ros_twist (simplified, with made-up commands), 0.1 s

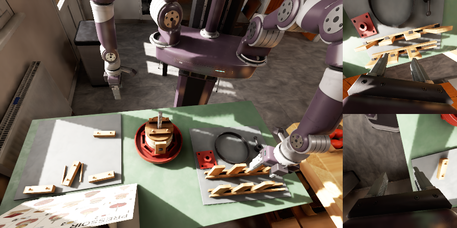R 202 -383 132, 0 0 -100, 95 32 0, 70. L 463 288 186, 0 -1 -100, 10 100 -1, 62. Base. Camera 744 -41 760, -60 -6 -80, -22 97 9

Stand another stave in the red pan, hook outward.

right_twist: {linear: {x: 0.000, y: 0.003, z: 0.001}, angular: {x: 0.00, y: 0.00, z: 0.00}}
right_gripper: {position: 0.070}
left_twist: {linear: {x: 0.008, y: 0.129, z: -0.045}, angular: {x: 0.01, y: -0.03, z: 0.97}}
left_gripper: {position: 0.062}
cmd_vel: {linear: {x: 0.000, y: 0.000}, angular: {z: 0.00}}
